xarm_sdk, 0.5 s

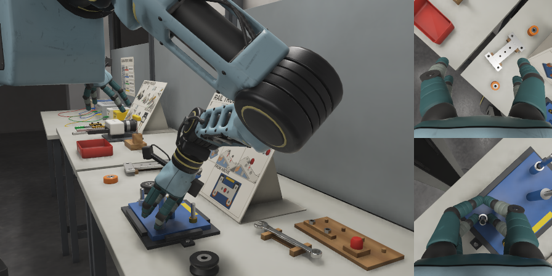R 233 -68 44, -25 44 -86, 86 50 0, 0, tips 19 -5 130, 19 7 130, -19 14 130, -19 -14 131. L 400 424 229, 42 20 -88, 42 -91 0, 112, tips 19 66 131, 19 -66 131, -19 -66 131, -19 66 131. Base. Camera -180 -676 353, 67 72 -19, 73 -68 0
right.set_servo_cartesian([232.9, -68.4, 44.3, 179.9, -30.4, 120.3])
right.set_gripper_position(0)
right.move_thumb(18.8, -5.5, 130.1)
right.move_index(18.6, 6.8, 130.1)
right.move_middle(-18.6, 14.0, 130.4)
right.move_ring(-18.6, -14.2, 130.5)
left.set_servo_cartesian([399.5, 423.9, 229.4, -179.8, -28.0, 24.9])
left.set_gripper_position(850)
left.move_thumb(18.6, 66.1, 131.1)
left.move_index(18.6, -66.0, 131.1)
left.move_middle(-18.6, -66.0, 131.1)
left.move_ring(-18.6, 66.1, 131.0)
base.move(0.0, 0.0, 0.0)

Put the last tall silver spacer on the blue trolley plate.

right.set_servo_cartesian([232.5, -68.0, 44.0, 179.8, -30.5, 120.3])
right.set_gripper_position(182)
right.move_thumb(18.8, -20.5, 131.1)
right.move_index(18.6, 19.8, 131.1)
right.move_middle(-18.6, 20.0, 131.3)
right.move_ring(-18.6, -22.4, 131.6)
left.set_servo_cartesian([399.5, 424.3, 229.3, -179.8, -28.1, 24.9])
left.move_index(18.6, -66.2, 131.0)
left.move_middle(-18.6, -66.2, 131.0)
base.move(-0.1, 0.1, 0.0)
